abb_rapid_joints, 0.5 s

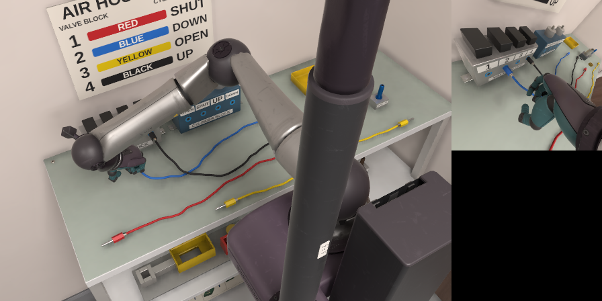R joints -2 84 68 85 73 -93 -24, 535 271 62, 14 14 -98, 45 -89 -6, 10, tips 17 29 107, 18 65 108, 6 43 74, -10 41 66, -21 39 60. Torso joints 827. Base. Camera -266 365 964, 60 -30 -74, -47 -88 -3
MoveAbsJ [-1.9,83.8,67.6,85.5,73.4,-93.0,-24.4], vmax, fine, tool0;
g_MoveTo 10.2;
Set_thumb [17.3,28.8,106.5];
Set_index [17.9,64.8,108.0];
Set_middle [6.0,43.2,74.0];
Set_ring [-10.3,40.5,65.9];
Set_little [-21.2,39.0,59.7];
Set_torso [826.8];
Set_base [0.0,0.0,0.0];

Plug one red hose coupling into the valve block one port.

MoveAbsJ [0.8,80.3,65.0,101.7,64.5,-85.0,-30.3], vmax, fine, tool0;
g_MoveTo 10.0;
Set_thumb [17.2,29.1,106.5];
Set_index [18.1,64.6,108.2];
Set_middle [5.7,43.5,73.9];
Set_ring [-10.4,40.9,66.2];
Set_little [-20.8,39.1,59.8];
Set_base [0.1,0.0,0.0];
